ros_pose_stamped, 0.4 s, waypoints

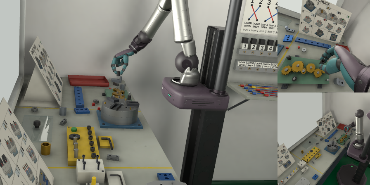R 343 -222 144, 9 26 -96, 94 -34 0, 10, tips 15 35 124, 23 61 125, 6 60 125, -10 42 56, -22 42 50. Base. Camera 741 1627 631, -26 -92 -30, -97 23 11
pose: {position: {x: 0.3435, y: -0.2218, z: 0.1438}, orientation: {x: -0.809, y: -0.570, z: -0.114, w: 0.083}}
gripper: {position: 0.0104}
thumb: {thumb_x: 0.0153, thumb_y: 0.0351, thumb_z: 0.1237}
index: {index_x: 0.0235, index_y: 0.0612, index_z: 0.1248}
middle: {middle_x: 0.0056, middle_y: 0.0599, middle_z: 0.1249}
ring: {ring_x: -0.0099, ring_y: 0.0423, ring_z: 0.0560}
little: {little_x: -0.0218, little_y: 0.0417, little_z: 0.0505}
base: {forward: 0.0000, left: 0.0000, turn_left: 0.000}

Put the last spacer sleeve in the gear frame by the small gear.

pose: {position: {x: 0.2953, y: -0.2707, z: 0.1180}, orientation: {x: -0.799, y: -0.585, z: -0.113, w: 0.085}}
gripper: {position: 0.0000}
thumb: {thumb_x: 0.0153, thumb_y: 0.0431, thumb_z: 0.1217}
index: {index_x: 0.0226, index_y: 0.0563, index_z: 0.1232}
middle: {middle_x: 0.0063, middle_y: 0.0557, middle_z: 0.1233}
ring: {ring_x: -0.0100, ring_y: 0.0425, ring_z: 0.0559}
little: {little_x: -0.0214, little_y: 0.0418, little_z: 0.0503}
base: {forward: -0.0002, left: 0.0000, turn_left: 0.000}
